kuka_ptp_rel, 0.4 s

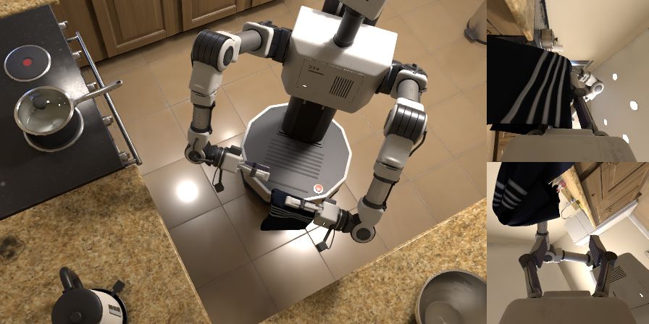R joints 135 15 107 -106 82 -25, 528 -111 1029, 0 100 -8, -59 -7 -80, 71. L joints 129 -7 86 100 -93 -47, 620 -21 1089, 0 -100 9, 0 9 100, 3. Torso joints 561. Camera 1111 -108 2317, -42 -6 -91, -29 95 8

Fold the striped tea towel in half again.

R: PTP_REL {A1 -7.55, A2 -1.17, A3 -7.55, A4 0.91, A5 2.12, A6 35.29}
L: PTP_REL {A1 0.07, A2 -0.01, A3 0.10, A4 0.01, A5 -0.01, A6 -0.06}
L: GRIP(0.0)
